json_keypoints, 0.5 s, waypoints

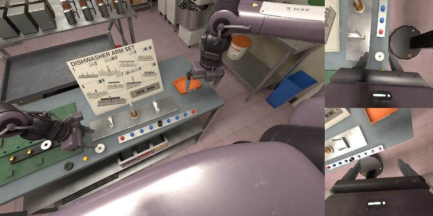R 418 -331 1023, -1 0 -100, -26 -97 0, 110. L 419 165 915, 1 -38 -93, -100 -1 0, 60. Base. Camera 118 -27 1478, 49 -21 -85, -39 -92 0
{"right": {"points": [418.6, -331.0, 1142.9, 434.6, -268.3, 1022.7, 401.2, -393.9, 1023.0]}, "left": {"points": [417.8, 210.3, 1025.8, 378.8, 165.1, 914.4, 458.4, 165.5, 914.8]}, "base": [0.0, 0.0, 0.000]}

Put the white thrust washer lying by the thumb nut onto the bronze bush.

{"right": {"points": [419.2, -331.3, 1142.8, 435.2, -268.5, 1022.7, 401.8, -394.1, 1022.9]}, "left": {"points": [412.0, 224.0, 963.5, 372.4, 179.0, 852.2, 451.9, 179.2, 852.2]}, "base": [0.0, -0.1, 0.000]}
